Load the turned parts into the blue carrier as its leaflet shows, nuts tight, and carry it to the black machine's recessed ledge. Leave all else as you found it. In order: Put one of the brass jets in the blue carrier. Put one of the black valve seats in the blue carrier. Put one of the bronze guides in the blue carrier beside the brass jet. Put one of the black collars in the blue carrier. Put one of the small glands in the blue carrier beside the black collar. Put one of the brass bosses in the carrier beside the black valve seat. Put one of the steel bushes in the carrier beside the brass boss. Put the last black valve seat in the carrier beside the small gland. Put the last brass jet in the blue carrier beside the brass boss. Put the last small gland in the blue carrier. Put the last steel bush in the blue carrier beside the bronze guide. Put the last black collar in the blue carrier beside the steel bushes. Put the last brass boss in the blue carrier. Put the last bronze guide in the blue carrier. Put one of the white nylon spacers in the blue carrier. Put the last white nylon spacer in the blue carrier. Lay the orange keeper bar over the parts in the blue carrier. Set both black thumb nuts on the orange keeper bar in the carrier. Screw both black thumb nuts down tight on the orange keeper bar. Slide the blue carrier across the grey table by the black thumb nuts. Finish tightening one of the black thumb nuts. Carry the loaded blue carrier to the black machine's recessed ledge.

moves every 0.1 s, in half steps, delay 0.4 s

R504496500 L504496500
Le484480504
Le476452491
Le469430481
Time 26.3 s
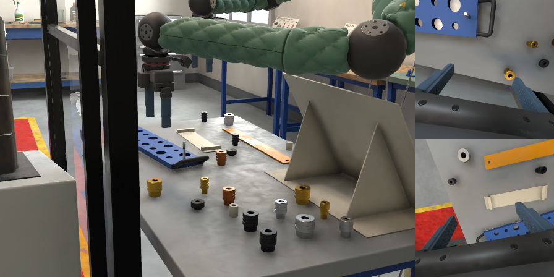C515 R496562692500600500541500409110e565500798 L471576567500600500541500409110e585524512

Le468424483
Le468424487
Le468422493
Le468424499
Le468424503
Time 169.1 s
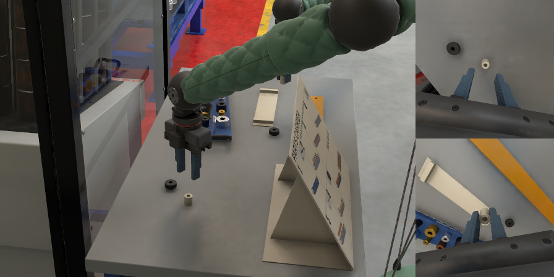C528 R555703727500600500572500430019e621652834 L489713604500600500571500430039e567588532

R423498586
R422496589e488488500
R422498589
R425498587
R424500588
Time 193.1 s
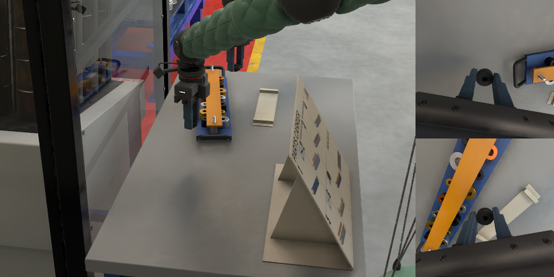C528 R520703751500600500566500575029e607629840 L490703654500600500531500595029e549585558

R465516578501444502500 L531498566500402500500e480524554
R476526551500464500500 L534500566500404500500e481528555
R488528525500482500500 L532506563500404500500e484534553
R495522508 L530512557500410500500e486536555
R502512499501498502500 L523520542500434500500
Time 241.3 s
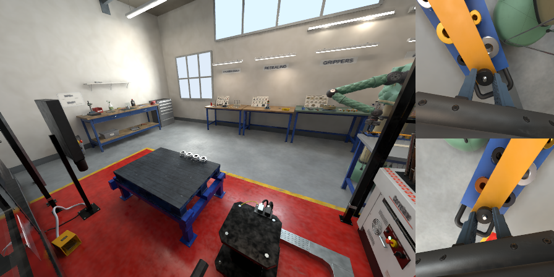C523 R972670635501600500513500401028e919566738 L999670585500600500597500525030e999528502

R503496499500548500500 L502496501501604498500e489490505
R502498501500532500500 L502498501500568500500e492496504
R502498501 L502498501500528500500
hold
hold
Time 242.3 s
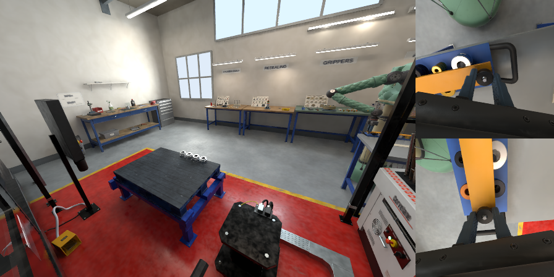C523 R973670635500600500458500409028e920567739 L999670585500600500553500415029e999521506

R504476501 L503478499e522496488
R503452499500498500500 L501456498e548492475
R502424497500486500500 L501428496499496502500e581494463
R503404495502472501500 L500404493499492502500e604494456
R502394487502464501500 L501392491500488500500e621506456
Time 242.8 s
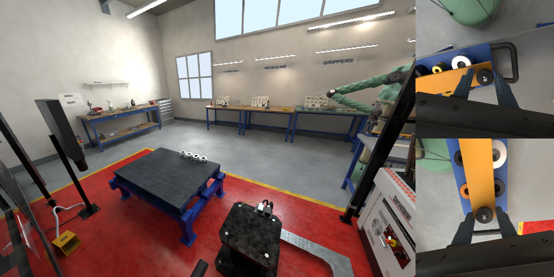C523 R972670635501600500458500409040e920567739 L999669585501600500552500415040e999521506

R498392477500462500500 L499386490500484500500e623510460
R495398465500462500500 L503390485500482500500e597482474
R494402455500462500500 L504390476500482500500e571440487
R490406443500462500500 L508392467500482500500e565416496
R491414438500462500500 L513398463500482500500e573416499
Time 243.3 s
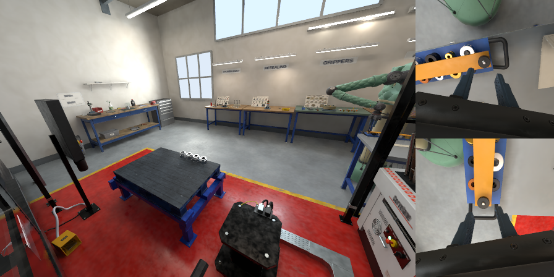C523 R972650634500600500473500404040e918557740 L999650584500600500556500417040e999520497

R491414434500460500500e485532437 L519400450500482500500e589418500
R494414431500460500500 L527406441500482500500e600426505
R493416428500462500500 L532416430500482500500e611436507
R492418430500462500500 L536424428500484500500e613448511
R492416430500462500500 L539430420500484500500e617460516
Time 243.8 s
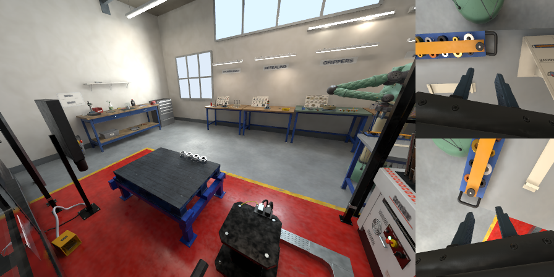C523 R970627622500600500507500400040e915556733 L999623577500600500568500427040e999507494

R489416430499460502500 L540438416500482500500e616468520
R490420433501462503500 L541446414500482500500e613482523
R490418433502462501500 L543450411498482499500e610492523
R491416431500462500500 L544452409498482499500e601500525
R492418432500462500500 L546452410500484500500e596498529
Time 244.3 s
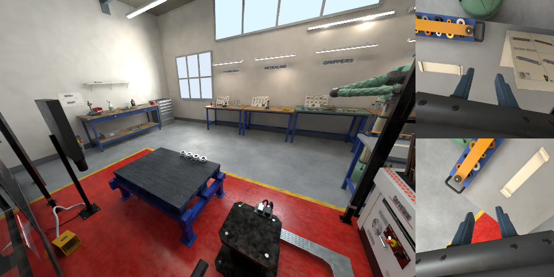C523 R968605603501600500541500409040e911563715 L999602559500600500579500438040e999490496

R491420434500464500500 L547450409500484500500
R493430442499468502500 L546452410498484499500
R496446456499476502500e495476436 L542454415498482499500e570526521
R498466474500484500500e492464461 L537458426500484500500e559538516
R498480489500492500500e495472479 L530468445500488500500e541532511
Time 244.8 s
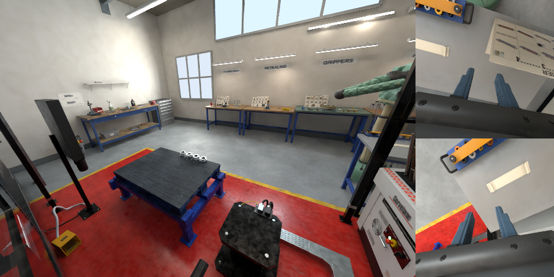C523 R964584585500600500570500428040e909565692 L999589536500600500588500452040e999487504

L518480466498494499500
L507490486
hold
hold
hold
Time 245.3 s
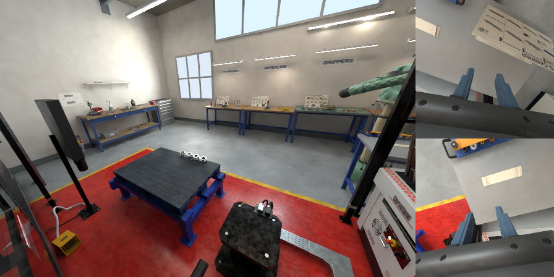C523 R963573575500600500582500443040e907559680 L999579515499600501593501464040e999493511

hold
R503496502 L503496502
hold
R502496504 L502496504
hold
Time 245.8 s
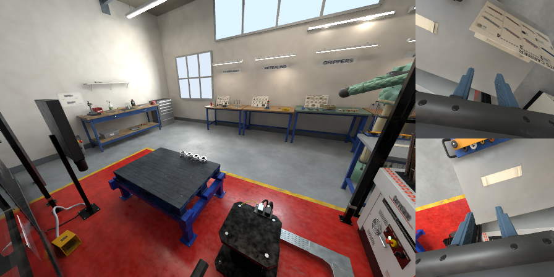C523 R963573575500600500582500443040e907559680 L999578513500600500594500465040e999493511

hold
hold
B499498500
B495495500
B490491500
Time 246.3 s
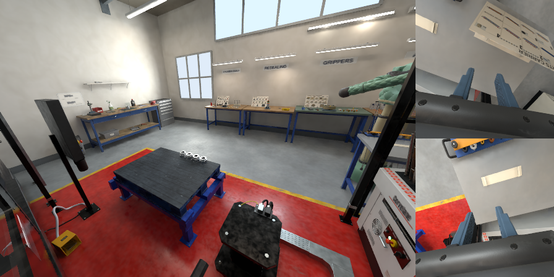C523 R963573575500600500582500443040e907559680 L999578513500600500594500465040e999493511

B484486499
B479481499
B473475499
B468470499
L497496505 B464467498
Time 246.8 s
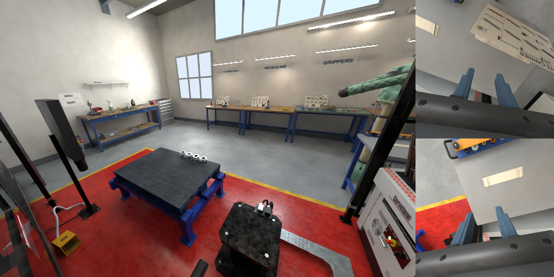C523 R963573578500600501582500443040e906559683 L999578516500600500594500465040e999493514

B459462498
B456459498
B453456498
B449453498
B446450498
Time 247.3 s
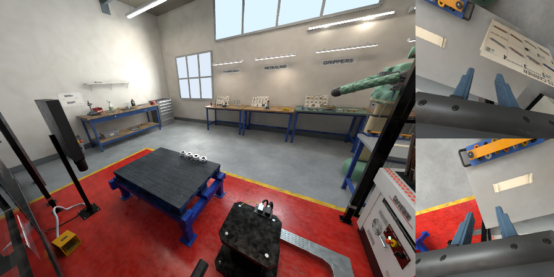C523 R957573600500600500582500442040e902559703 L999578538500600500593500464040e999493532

B446450498
B444448497
B444448497
B443447497
B445449498
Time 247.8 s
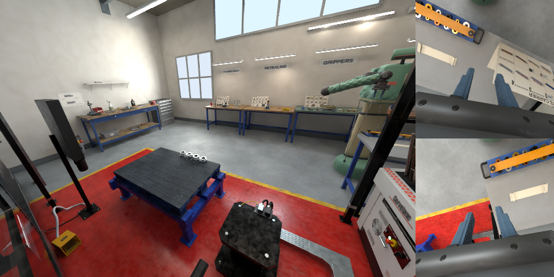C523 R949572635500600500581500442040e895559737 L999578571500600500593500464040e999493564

B446450498
B447452498
B449453498
B452456498
B456459498
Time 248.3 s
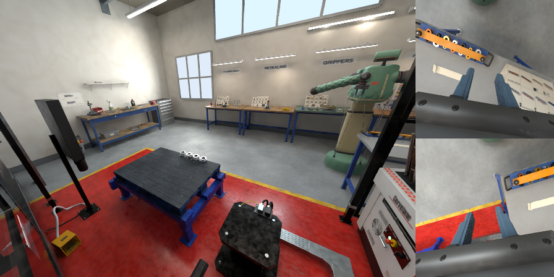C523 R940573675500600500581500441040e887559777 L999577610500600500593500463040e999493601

B460463498
B464467498
B469471498
R507498497 B473475499
B478480500
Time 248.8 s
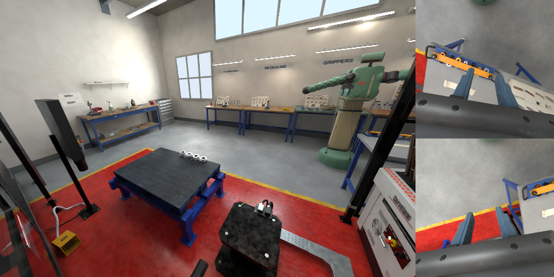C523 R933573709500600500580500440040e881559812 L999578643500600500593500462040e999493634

B484486499
B490490499
B495495500
hold
hold
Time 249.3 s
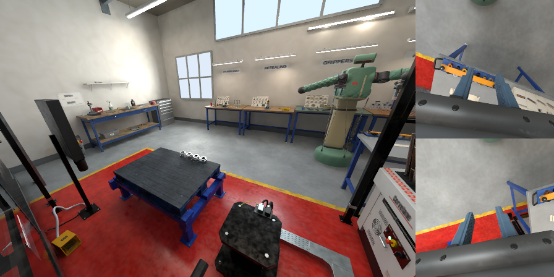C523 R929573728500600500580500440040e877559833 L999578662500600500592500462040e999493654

hold
hold
hold
hold
hold
